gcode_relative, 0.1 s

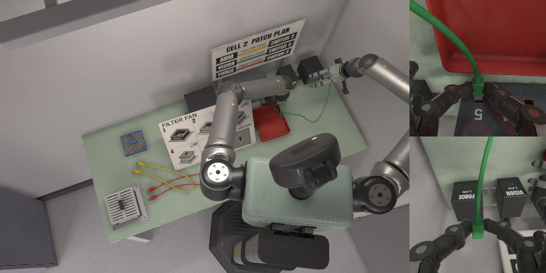R 673 -214 237, 36 19 -91, -44 90 1, 8, tips 0 -14 144, 23 78 145, 0 12 146, -23 79 145. L 615 21 51, 30 8 -95, -36 93 -3, 9, tips 0 15 145, 23 -78 145, 0 -12 146, -23 -78 145. Base. Camera -150 218 1620, 33 6 -94, 10 -99 -3

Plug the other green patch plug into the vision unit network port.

T1 G91 G1 X0.0 Y-0.3 Z-0.1 A0.0 B0.0 C0.0 S0.0
T2 G91 G1 X2.8 Y1.2 Z-0.1 A0.0 B0.0 C0.0 S0.0
